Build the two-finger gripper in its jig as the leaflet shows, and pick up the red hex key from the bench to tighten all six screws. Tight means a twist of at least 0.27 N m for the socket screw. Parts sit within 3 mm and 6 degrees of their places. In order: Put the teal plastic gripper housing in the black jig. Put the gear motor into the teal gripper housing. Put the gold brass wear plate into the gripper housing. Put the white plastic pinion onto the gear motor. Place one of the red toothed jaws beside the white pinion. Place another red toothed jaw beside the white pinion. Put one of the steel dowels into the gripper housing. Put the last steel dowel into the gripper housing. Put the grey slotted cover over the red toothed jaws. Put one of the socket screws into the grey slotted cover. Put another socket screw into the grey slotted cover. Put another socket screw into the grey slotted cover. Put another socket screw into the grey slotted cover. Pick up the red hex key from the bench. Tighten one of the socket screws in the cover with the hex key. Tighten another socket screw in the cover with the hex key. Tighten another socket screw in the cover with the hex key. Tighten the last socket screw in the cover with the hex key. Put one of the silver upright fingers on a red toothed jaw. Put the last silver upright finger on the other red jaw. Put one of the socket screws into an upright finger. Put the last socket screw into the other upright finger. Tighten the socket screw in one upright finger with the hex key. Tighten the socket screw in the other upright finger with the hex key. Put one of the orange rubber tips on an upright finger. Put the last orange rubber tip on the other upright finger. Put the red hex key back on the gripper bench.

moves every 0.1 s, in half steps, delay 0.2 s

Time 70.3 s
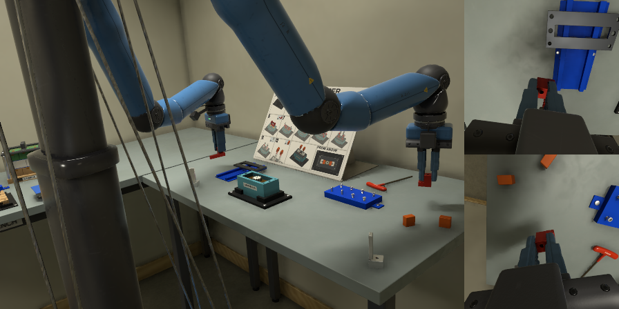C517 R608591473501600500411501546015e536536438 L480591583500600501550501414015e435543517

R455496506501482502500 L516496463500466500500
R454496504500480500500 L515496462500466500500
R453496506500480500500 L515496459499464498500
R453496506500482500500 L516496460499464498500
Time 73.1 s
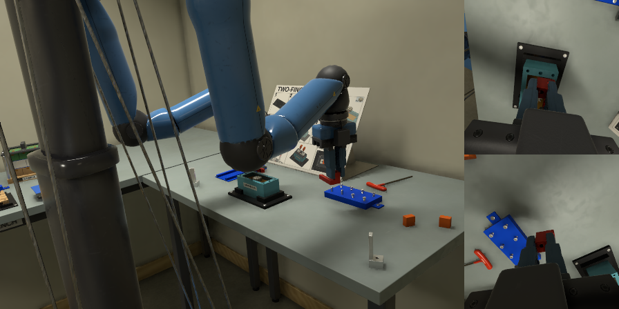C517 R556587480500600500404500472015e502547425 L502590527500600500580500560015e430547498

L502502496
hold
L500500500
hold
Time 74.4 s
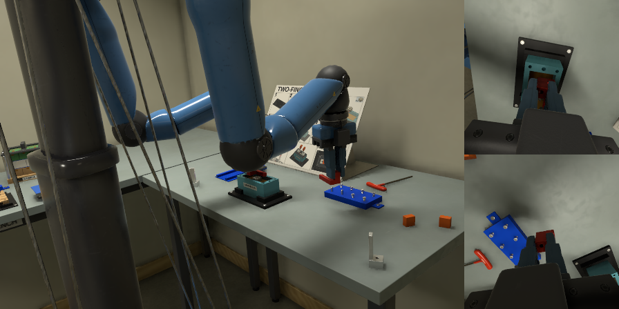C517 R556587480500600500404500472015e502547425 L503591524500600500580500560015e429547497

L500502500
L500502500
L500502500
L500504500
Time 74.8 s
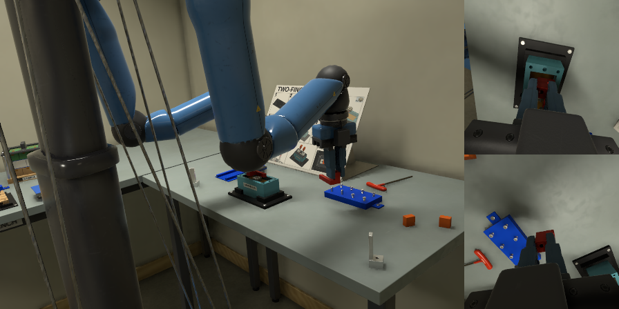C517 R556587480500600500404500472015e502547425 L503592524500600500580500560015e429547497

hold
L500502500
hold
hold
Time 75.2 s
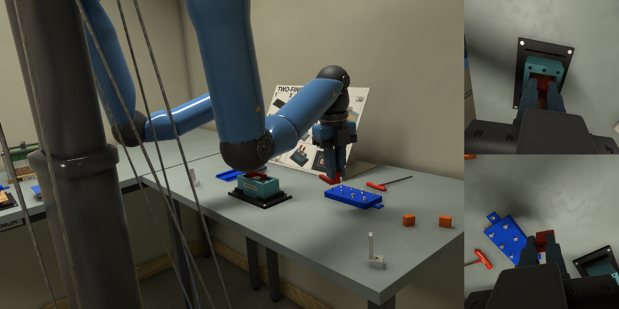C517 R556587480500600500404500472015e502547425 L503592524500600500580500560015e429547497

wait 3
L500502500
L500504500
L498504501
L498504501
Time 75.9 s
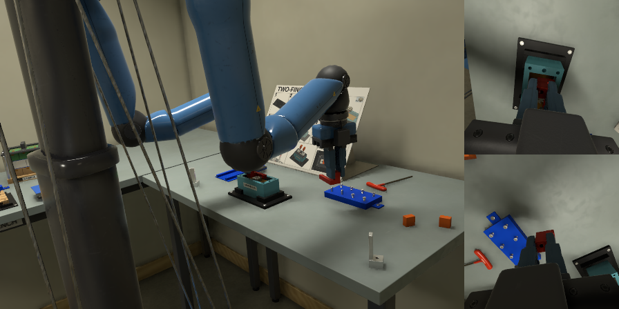C517 R556587480500600500404500472015e502547425 L503593524500600500580500560015e429547497

L499504498
L499504498
hold
L500502500
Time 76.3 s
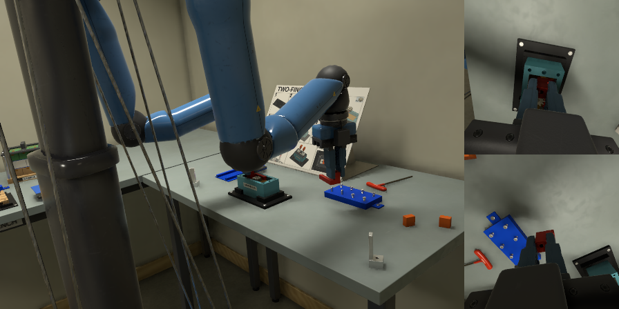C517 R556587480500600500404500472015e502547425 L503594524500600500580500560015e429547497

hold
L500502500
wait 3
R500500500
L503500500
hold
hold
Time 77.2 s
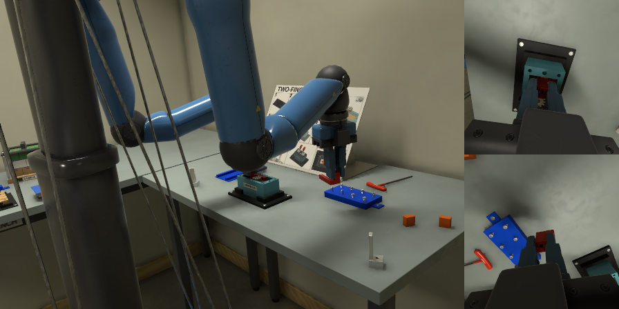C517 R556587480500600500404500472015e502547425 L503595524500600500580500560015e429547497

hold
L500500500500500500515
L500500500500500500509
hold
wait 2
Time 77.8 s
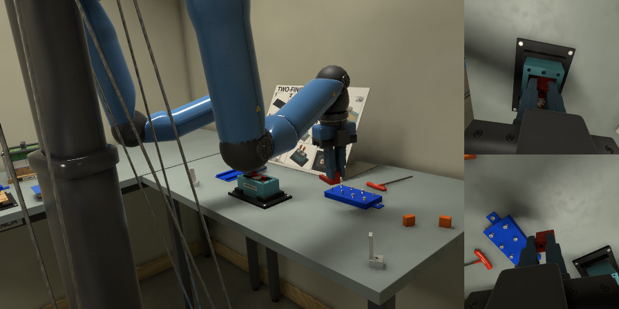C517 R556587480500600500404500472015e502547425 L503595524500600500580500560015e429547497

hold
hold
hold
L500488500
L497476500500500500505
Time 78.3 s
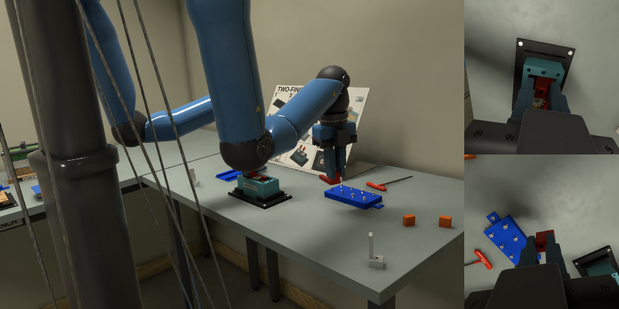C517 R556587480500600500404500472015e502547425 L503595524500600500580500560024e429547497

L494472502500506500500
L493478504501514502508
L488482505503522500500
L484486506503532500511
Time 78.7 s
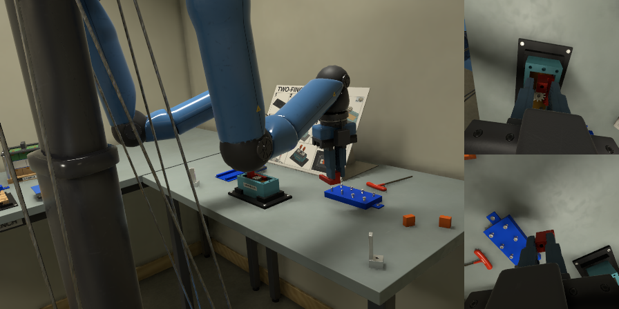C517 R556587480500600500404500472015e502547425 L503590525500600500582500557024e429547497

L482492507501536502500
L481496508503536500503
L481496508503536500500
L482496507501536502500
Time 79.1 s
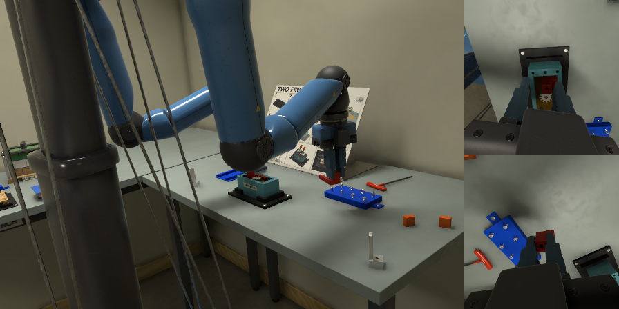C517 R556587480500600500404500472015e502547425 L499587526500600502594499535038e427547497

L482498507503536500500
L482498507503536500505
L482496507503536500500
L481496508503536500503
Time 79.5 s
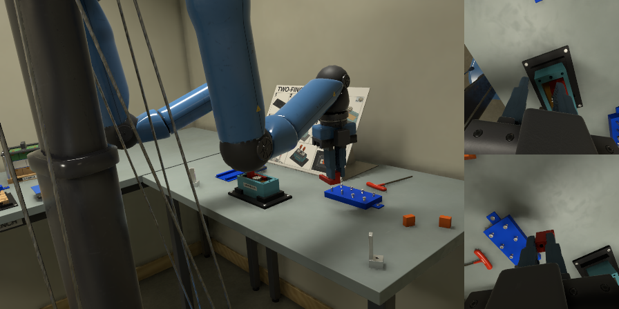C517 R556587480500600500404500472015e502547425 L495587528501600504600499508043e424547495

L481496508503536500500
L482498507501536502503
L482498507501536502500
L482498507503536500503
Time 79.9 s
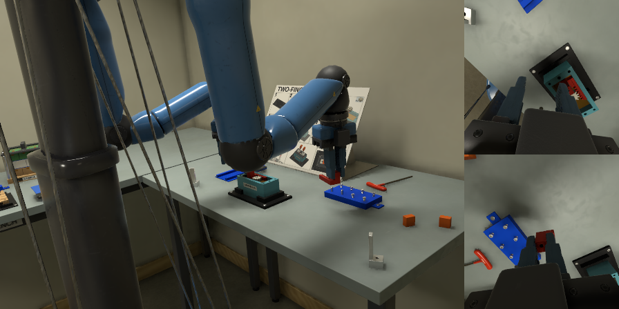C517 R556587480500600500404500472015e502547425 L491586529502600505598499479049e420548494

R498500501 L485498507505536496500
R493498504 L486498509505534493500
R485498510500496500500 L486500509504534492500
R477500516500492500500 L487500506504536492505
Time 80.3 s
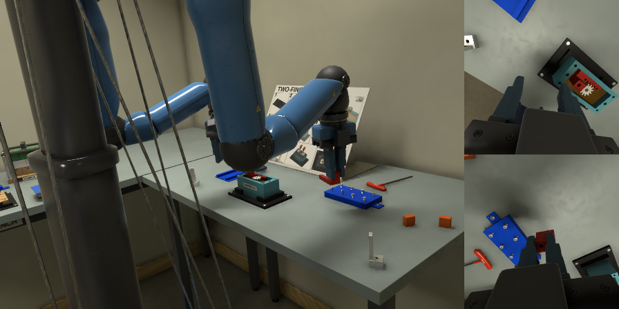C517 R555587481500600500404500472015e501547425 L487586532506600507587498450052e415548492

R468500521500492500500 L488500507504534492500
R462500526501490502500 L488500507502534490500
R457502530501488502500 L488500507502536490500
R456500531500488500500 L488500507504534492505
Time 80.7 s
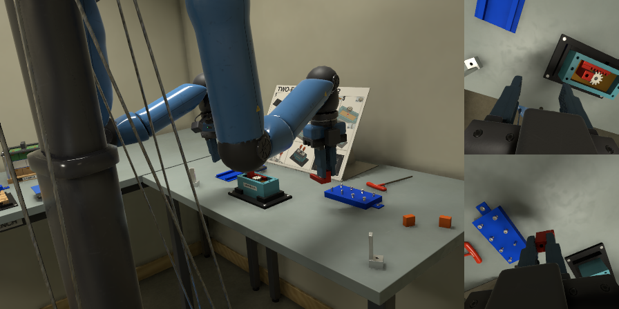C517 R550587484500600500406500467015e501547424 L485586533514599507572494431057e411547489

R456500531500488500500 L488500507504534492500
R457500530501488502500 L488500505504536492500
R457500530501488502500 L488500505504536492500
R457498533500488500500 L487502506504534492505
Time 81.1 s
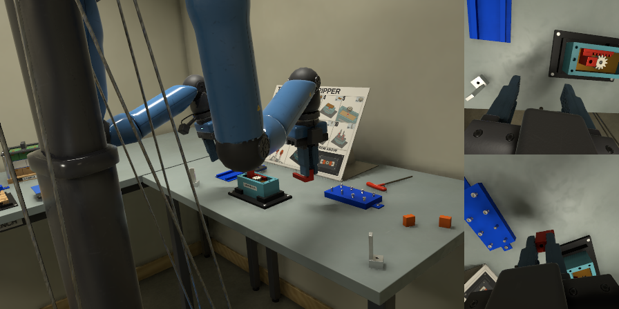C517 R540587491500600500409500458015e500547425 L482586535522597504550492414062e408547485

R456500534500490500500 L487502506504534492500
R456500531500490500500 L487500506502534490500
R457500530500488500500 L487500506502534490500
R459502532501488502500 L487500506504536492505
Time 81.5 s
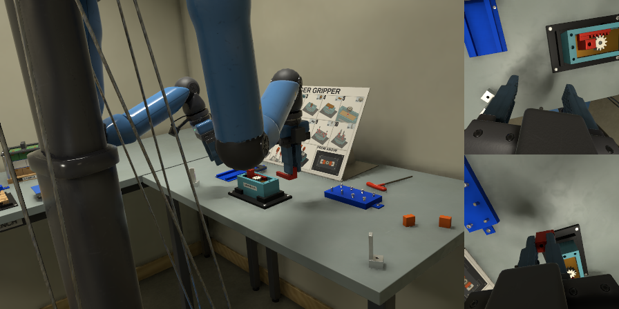C517 R530587499500600500413500451015e500547427 L479586536529596499525492404067e406546482

R459502532501488502500 L485500504504536492500
R461500528500488500500 L487498506504534492500
R465502524500492500500 L487500506504534492500
R473504520500496500500 L485500504504536492505
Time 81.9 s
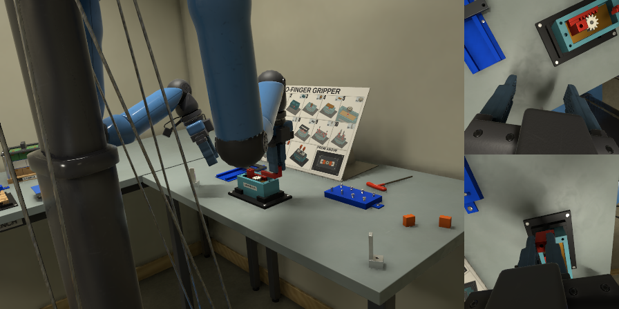C517 R521588506500600500418500443015e500547430 L476586537534594493497493400072e407546480

R480504517 L487500503504536492500
R485506510501498502500 L488500505504534492500
R488508507 L488500505502530493500
R489508509500500500500 L490500503502526493503
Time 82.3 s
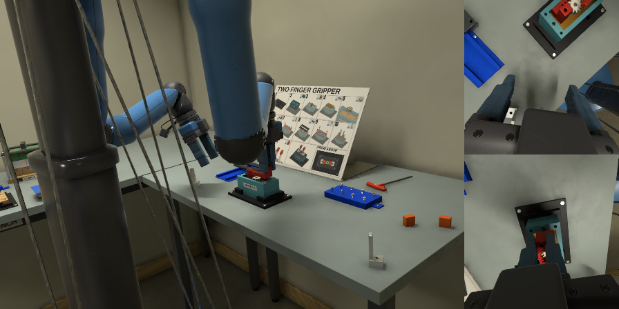C517 R515589510500600500420500440015e499546433 L473586538538591484467497406077e410546480

R489506509 L491500502502520496500
R491506505 L494500502500512497500
R494504502 L497500500500506497500
R497502503
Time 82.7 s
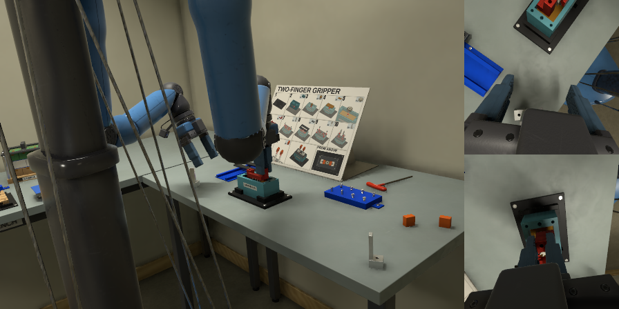C517 R513591512500600500420500440015e499546434 L471586539539590479453500412080e412547482

L500498500
hold
hold
hold
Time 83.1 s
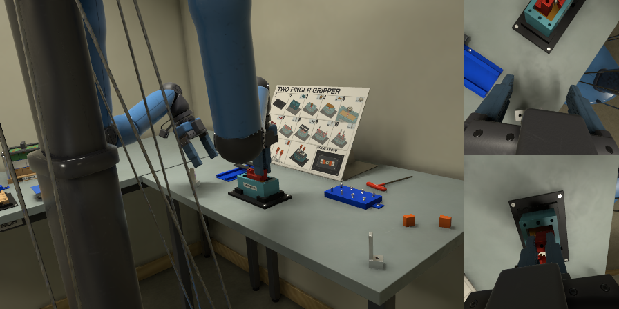C517 R512591512500600500420500440015e499546435 L471586539539590479452500412080e412547481

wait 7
R500500500
R500502500
R500502500
R500502500
R500504500
hold
R500506500
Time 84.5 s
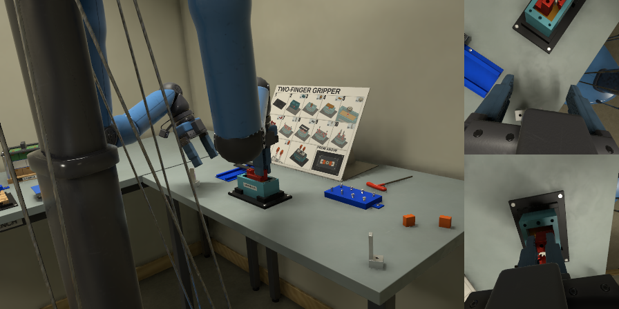C517 R512591512500600500420500440015e499546435 L471586539539590479452500412080e412547481

hold
hold
hold
hold
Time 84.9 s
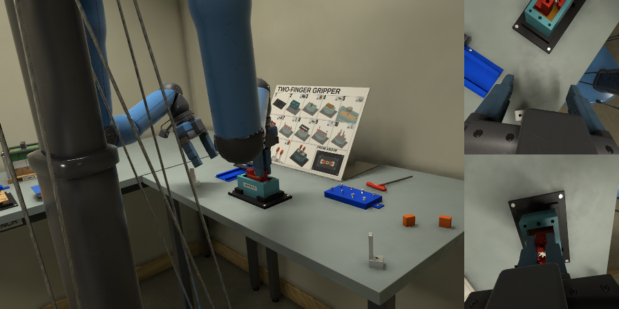C517 R512592512500600500420500440015e499546435 L471586539539590479452500412080e412547481

hold
hold
R499498498
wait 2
R499500498
hold
R499502498
R499504498
R499506498
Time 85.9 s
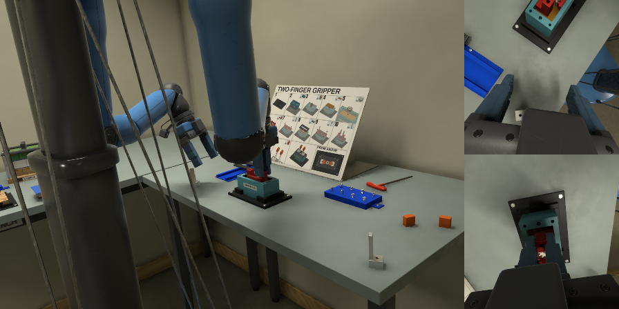C517 R512592512500600500420500440015e499546434 L471586539539590479452500412080e412547481

R499506498
R499504498
R499504498
R499504498
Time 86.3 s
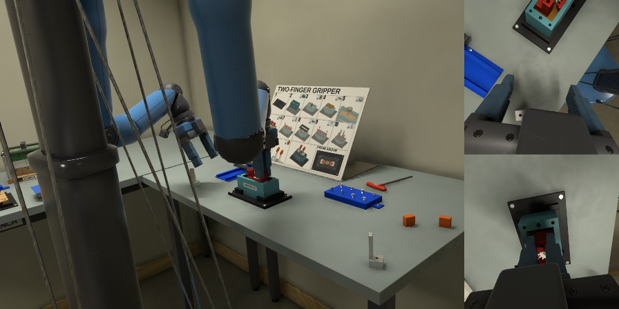C517 R512594512501600500420500440015e499546434 L471586539539590479452500412080e412547481

R499504498
hold
R499502498
hold
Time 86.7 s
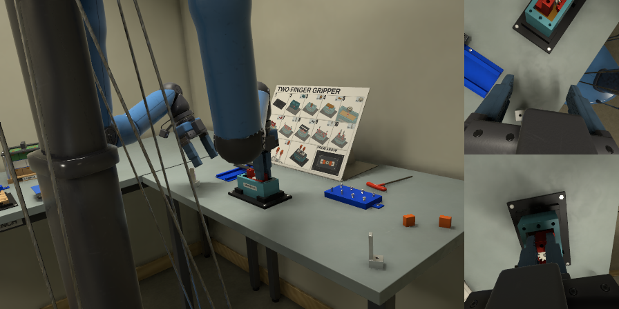C517 R512594512500600500420500440015e499546434 L471586539539590479452500412080e412547481

hold
R499500498
hold
hold
R499500498498500501514
R499500498498500501509
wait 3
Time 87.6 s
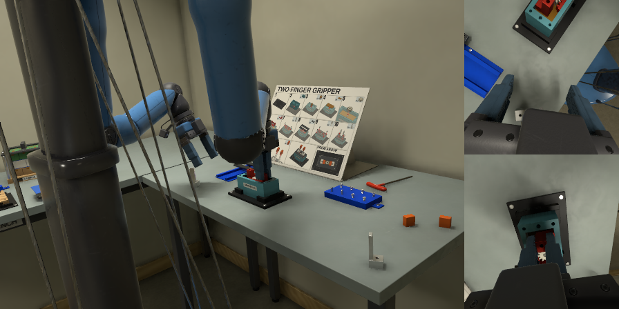C517 R512594512500600500420500440021e499546434 L471586539539590479452500412080e412547481

hold
hold
hold
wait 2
R500488500
